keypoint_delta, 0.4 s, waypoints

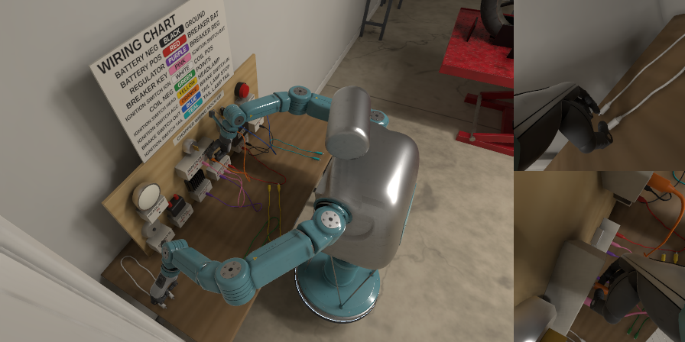R -253 899 782, -70 40 -59, 23 91 34, 0, tips 16 37 104, 18 57 107, 6 45 63. L -392 1092 319, 4 100 -3, 61 0 79, 10, tips 18 -29 106, 18 -65 108, 6 -44 74. Base. Camera 1927, -5 78 62, 100 6 0

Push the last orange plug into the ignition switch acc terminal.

R492499508499499500498499500t505518489i505481487m500500500 L498501500498501497504501504t500500500i500500500m500500500 B500500500
